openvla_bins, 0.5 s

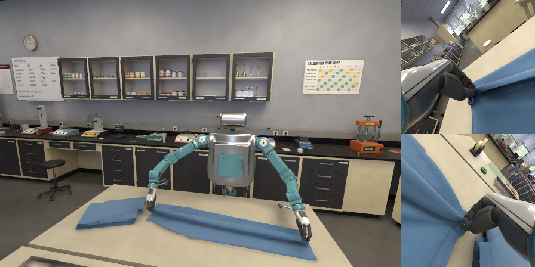R -322 504 1254, 0 97 26, -18 25 -95, 0, tips 14 38 125, 19 52 125, 3 50 125. L 550 559 995, 1 99 -12, -7 12 99, 0, tips 14 -37 125, 20 -50 125, 5 -51 126. Base. Camera 778, 1 -98 -18

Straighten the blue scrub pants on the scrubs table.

127 136 125 132 128 126 0 128 128 128 128 128 128 128 128 128 126 143 117 123 121 127 0 128 128 128 128 128 128 128 128 128 128 128 128
